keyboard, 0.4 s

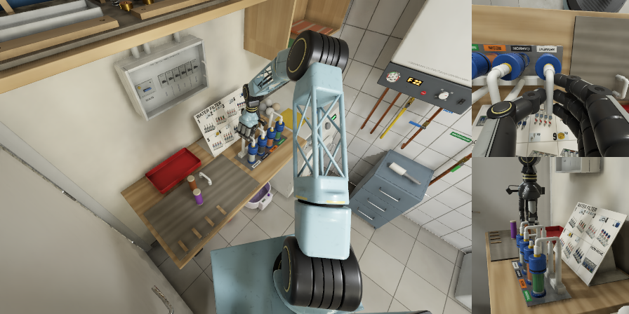R 74 834 818, -3 100 -7, -71 -7 -70, 6, tips 0 -17 175, 30 12 178, 0 12 177, -30 14 177. Camera 1045, 0 78 62, 100 0 0

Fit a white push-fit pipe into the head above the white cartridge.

> z2 thumb 0 -23 11 index 0 13 5 middle 0 16 7 ring 0 11 4
